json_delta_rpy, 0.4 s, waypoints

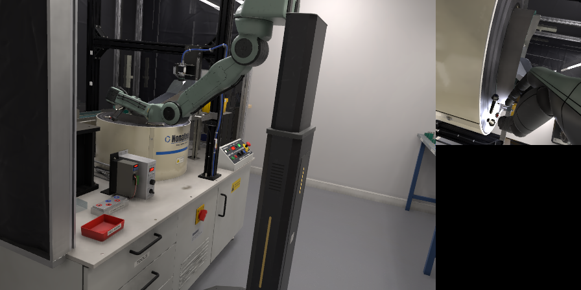R 682 -238 341, -59 -66 -47, 72 -69 7, 13, tips 19 34 149, 20 80 151, 8 52 89, -13 48 79. Base. Camera -388 1190 638, 41 -88 -23, -89 -44 10

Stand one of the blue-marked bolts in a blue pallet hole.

{"arm": {"position": {"x": 1.2, "y": 2.9, "z": -25.0}, "rotation": {"roll": 0.8, "pitch": -0.3, "yaw": 1.7}, "thumb": {"thumb_x": -0.2, "thumb_y": 0.1, "thumb_z": 0.1}, "index": {"index_x": 0.7, "index_y": -0.6, "index_z": -0.4}, "middle": {"middle_x": 0.0, "middle_y": 0.1, "middle_z": -0.2}, "ring": {"ring_x": 0.0, "ring_y": -0.3, "ring_z": -0.5}}}
